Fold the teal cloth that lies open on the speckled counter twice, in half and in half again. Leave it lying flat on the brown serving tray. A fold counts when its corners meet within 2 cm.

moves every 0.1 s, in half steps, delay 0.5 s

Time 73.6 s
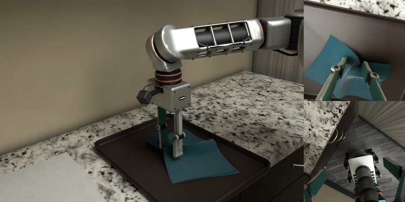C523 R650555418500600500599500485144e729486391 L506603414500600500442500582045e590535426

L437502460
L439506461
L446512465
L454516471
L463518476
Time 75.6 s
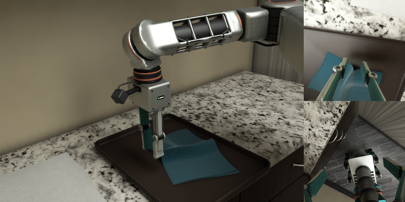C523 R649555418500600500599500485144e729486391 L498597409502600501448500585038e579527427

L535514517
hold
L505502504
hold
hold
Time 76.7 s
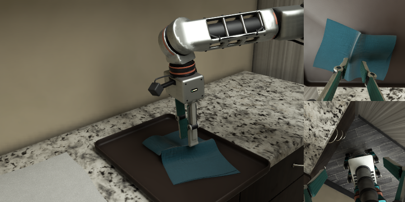C523 R650555418500600500599500485144e729486391 L519600420507600503459500591035e598529424

L500522500
L500516500
hold
hold
L500502500
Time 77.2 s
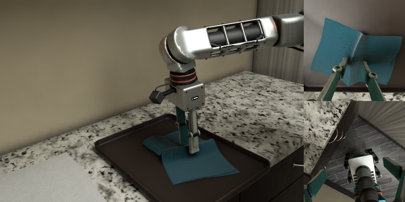C523 R649556418500600500599500485144e729486391 L519606419507600503459500591039e598535424

hold
hold
hold
hold
hold
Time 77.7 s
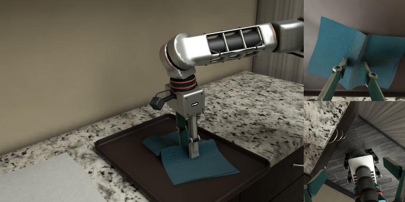C523 R650555418500600500599500485144e729486391 L519609419507600503459500591039e598537424

L500502500500500500491
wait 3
L500502500500500500494
hold
L500502500
hold
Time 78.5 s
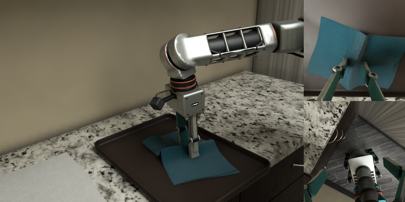C523 R650556418500600500599500485144e729486391 L519609419507600503459500591030e598537424

L500502500500500500493
hold
L500502500
hold
L500502500500500500494
hold
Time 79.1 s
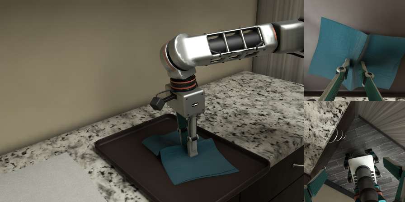C523 R650555418500600500599500485144e729486391 L519609419507600503459500591018e598537424

hold
hold
L500502500500500500494
L500504500500500500494
hold
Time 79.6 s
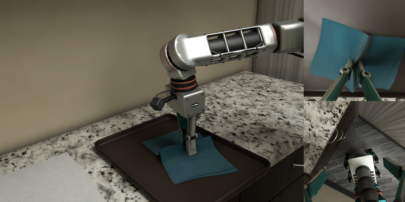C523 R650555418500600500599500485144e729486391 L519609419507600503459500591012e598537424

hold
hold
hold
L500502500500500500510
hold
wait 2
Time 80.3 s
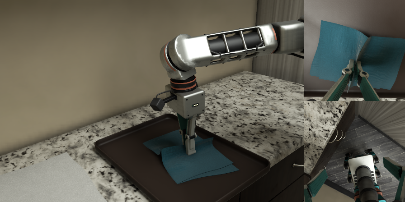C523 R650556418500600500599500485144e729486391 L519609419507600503459500591003e598537424

L500502500
hold
L500502500500500500509
hold
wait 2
L500502500500500500508
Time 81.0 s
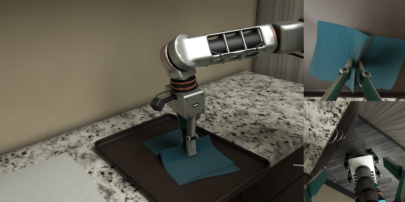C523 R650555418500600500599500485144e729486391 L519609419507600503459500591013e598537424

hold
hold
hold
L500502500500500500507
hold
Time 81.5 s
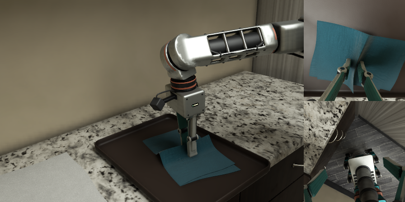C523 R650555418500600500599500485144e729486391 L519609419507600503459500591029e598537424

hold
hold
hold
hold
L500494500
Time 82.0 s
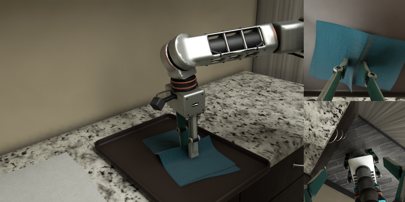C523 R650555418500600500599500485144e729486391 L519609419507600503459500591035e598537424

L500478500
L498458499
L494438498500502500500
L481440492498506503500e483464502
L458458485497510508500
L445482479495514509500
L444496481495514509500
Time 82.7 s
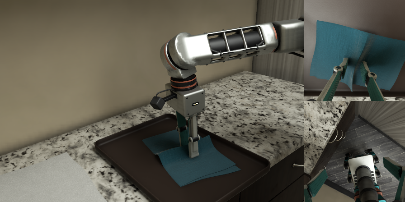C523 R649556418500600500599500485144e729486391 L519607419507600503459500591036e598534424

L458500485497510508500
L476500491498506506500
hold
hold
hold
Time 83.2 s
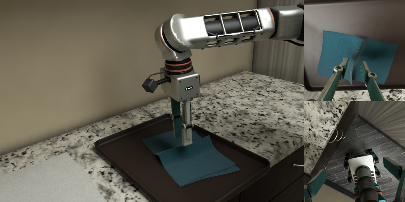C523 R649556418500600500599500485144e729486391 L511598416503600501466500594036e593530426

L522500507503494492505
L547498515507488485511
L572498525510480477500
L584504529510478475500e532484492
L572528525510480477500e523512493
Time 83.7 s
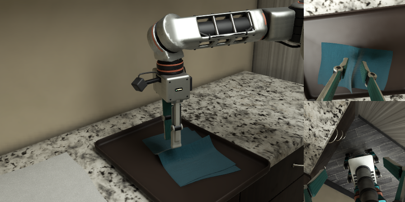C523 R649556418500600500599500485144e729486391 L508598415500600500468500595036e591531426

L550554517507486482500
L527564508
L510556503
L504534501
L501516498500500500511
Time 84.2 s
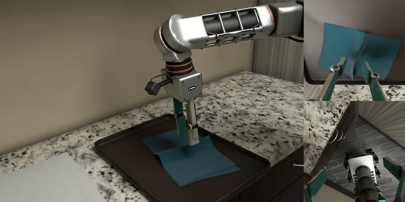C523 R650555418500600500599500485144e729486391 L521598420513599507457499590047e596528424

L499504502
L499504502500500500521
L499504504
L499504504500500500511
hold
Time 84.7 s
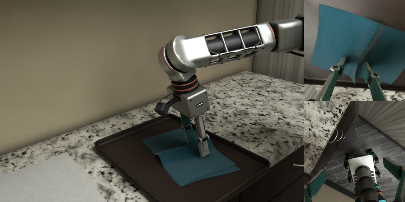C523 R650555418500600500599500485144e729486391 L525608421518598509454500589047e596536425

L498504503500500500511
L498504503
L498506503500500500509
L499506504
hold
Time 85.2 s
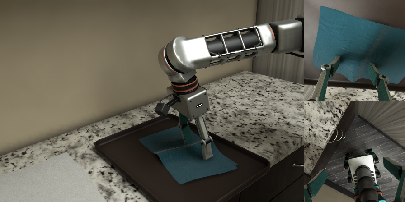C523 R650555418500600500599500485144e729486391 L525609421517598509454500589083e597536425

hold
L499500502500500500497
L499484502
L497466500500500500490
L485448496500502503500
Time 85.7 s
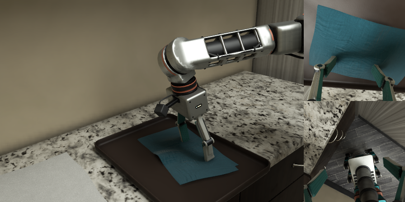C523 R650555418500600500599500485144e729486391 L524610422517598509454500589099e596537425

L469442491498504506490
L445458482496504512500
L426480477492506517490
L414496473491506518500
L413500471489508520494
L422500473492506517500
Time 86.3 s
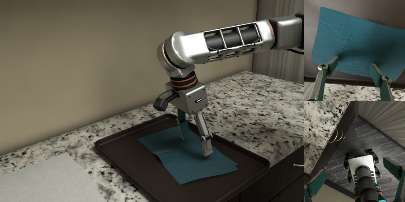C523 R650555418500600500599500485144e729486391 L523604422517598509454500589085e595531425

L438502479493506515500
L460502486
hold
hold
L500500500499500502500
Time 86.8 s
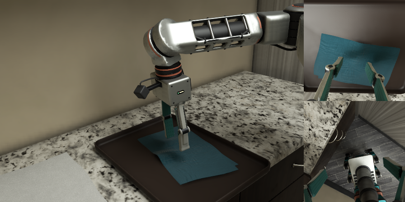C523 R649556418500600500599500485144e729486391 L507600417505600503459500591063e586534427

hold
hold
L495516503500496500493
L492532507500492500490
L492542507500492500500
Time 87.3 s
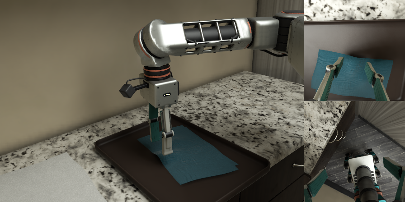C523 R649555418500600500599500485144e729486391 L500600415500600500460500592062e583536427

L495542503
L499534502
L500526500
L500516500
hold
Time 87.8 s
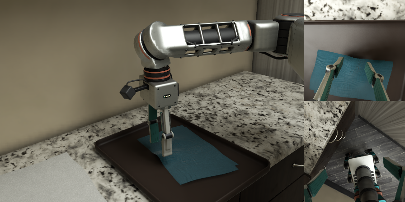C523 R650555418500600500599500485144e729486391 L499603415500600500458500591053e582541427

L500504500
hold
L500504500500500500490
L500504500500500500490
L500504500500500500490
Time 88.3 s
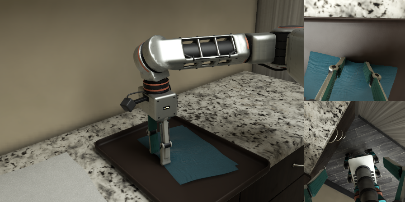C523 R650555418500600500599500485144e729486391 L499609416500600500457500590052e582545427

hold
L500504500500500500494
hold
hold
hold
L499504502500500500492
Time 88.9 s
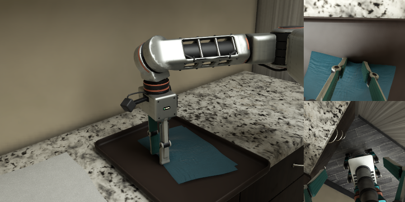C523 R650555418500600500599500485144e729486391 L499609415500600500457500590043e582545427

hold
L499506502
hold
L499506502500500500493
hold
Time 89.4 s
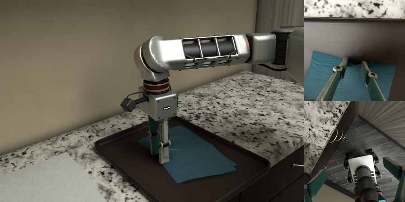C523 R650555418500600500599500485144e729486391 L499609415500600500457500590033e582545427

hold
hold
L500506500500500500494
hold
hold
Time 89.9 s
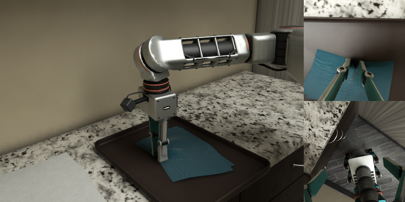C523 R650555418500600500599500485144e729486391 L499609415500600500457500590023e582545427

hold
L500504500500500500494
hold
L500502500502500501494
L500502500502500501494
L500502500
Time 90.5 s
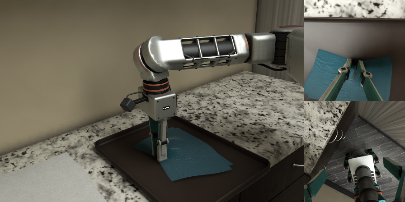C523 R650555418500600500599500485144e729486391 L499609415500600500457500590018e582545427

hold
hold
hold
hold
hold
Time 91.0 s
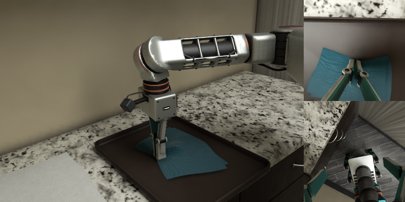C523 R650556418500600500599500485144e729486391 L499609415500600500457500590004e582545427

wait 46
L485490493
L470480486
L455480479
L455492477
L461508479
L468518485
L479518491
hold
hold
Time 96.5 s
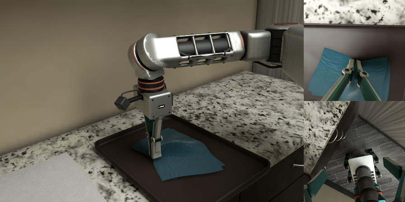C523 R649555418500600500599500485144e729486391 L494607413500600500457500590004e576542428

hold
hold
L500498500500500500521
L500494500500500500523
L500492500
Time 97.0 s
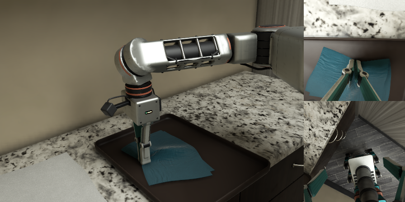C523 R650555418500600500599500485144e729486391 L488609411500600500457500590004e571544428

L500488500500500500523
L501472498
L503454500500500500505
L515440507
L533438516498500499506
L554456528
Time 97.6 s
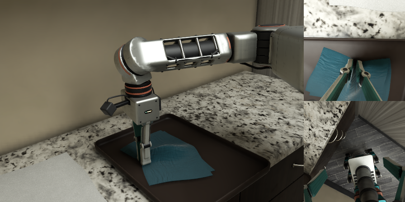C523 R649556418500600500599500485144e729486391 L488608411500600501457500590027e571543428

L568478534498500499504
L568494534
L557500528500500500500
L536500519
hold
